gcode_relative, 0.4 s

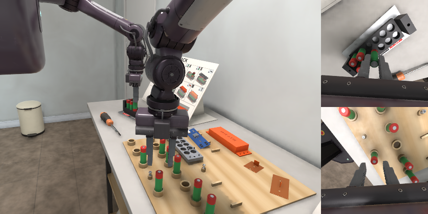R 345 -155 104, 0 0 -100, 85 -52 0, 36. L 500 332 90, 0 0 -100, -50 -86 0, 17. Base. Camera 118 -520 389, 49 81 -34, 86 -50 5

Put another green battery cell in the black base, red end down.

T2 G91 G1 X-0.1 Y0.0 Z-9.0 A0.0 B0.0 C0.0 S0.0
